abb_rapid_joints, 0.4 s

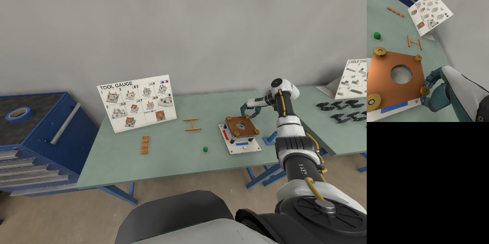R joints 41 45 58 69 -91 -65, 506 -516 964, 0 0 -100, 68 74 0, 26, tips 15 25 123, 23 66 126, 5 66 125, -10 43 56, -22 42 51. Torso joints 402. Base. Head -12 48. Camera 74 -23 1502, 65 -14 -75, -21 -98 0
MoveAbsJ [41.0,45.3,58.5,68.6,-90.9,-65.2], vmax, fine, tool0;
g_MoveTo 26.0;
Set_thumb [15.2,25.3,123.5];
Set_index [23.1,66.5,125.6];
Set_middle [5.4,66.1,124.6];
Set_ring [-10.1,43.1,55.9];
Set_little [-22.0,42.1,50.7];
Set_torso [402.3];
Set_base [0.0,0.0,0.0];
Set_head [-12.0,48.0];

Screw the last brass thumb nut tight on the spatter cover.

MoveAbsJ [47.6,43.1,50.1,65.5,-96.1,-75.1], vmax, fine, tool0;
g_MoveTo 25.9;
Set_thumb [14.9,25.4,123.1];
Set_index [23.2,65.7,125.3];
Set_middle [5.5,65.9,124.5];
Set_ring [-10.3,43.4,55.7];
Set_little [-21.3,41.3,51.3];
Set_base [0.1,-0.1,0.0];
